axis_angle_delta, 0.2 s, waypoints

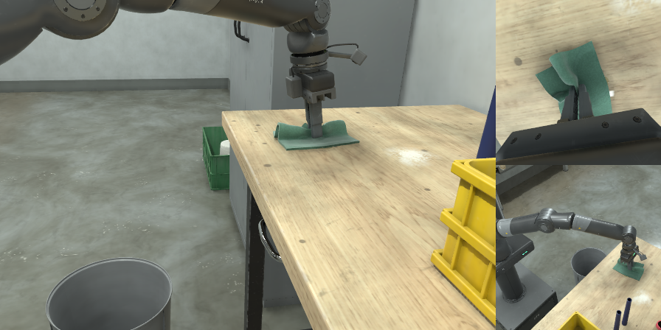R 789 366 919, 17 2 -98, 7 -100 0, 6. Camera 508 -379 1164, 18 91 -38, 98 -19 2

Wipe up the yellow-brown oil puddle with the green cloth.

position: 2.2 -4.6 -0.3; rotation: -0.65 0.71 -0.26 0.1; gripper: 0.7
